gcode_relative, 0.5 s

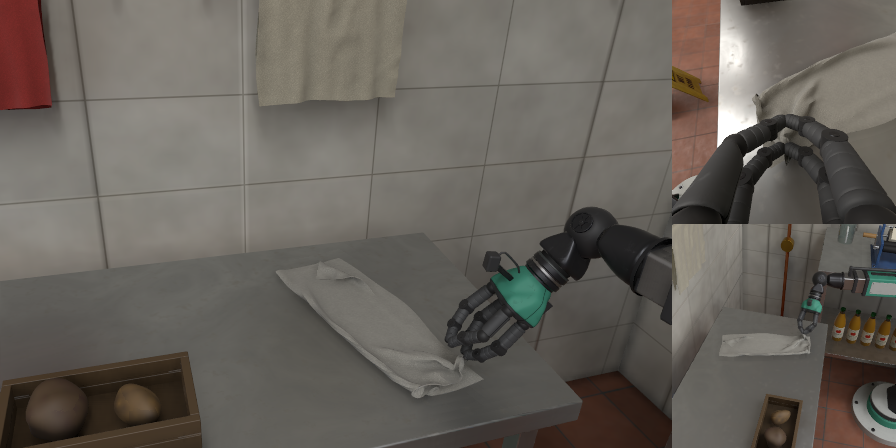R 607 253 775, 12 64 -76, 98 -18 0, 0, tips 18 -3 147, 18 7 148, -18 6 147, -18 -5 147. Camera -31 702 1350, 84 -31 -46, -32 -95 5

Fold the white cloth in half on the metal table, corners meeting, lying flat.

G91 G1 X1.1 Y73.5 Z58.6 A17.3 B-2.9 C-0.5 S0.0
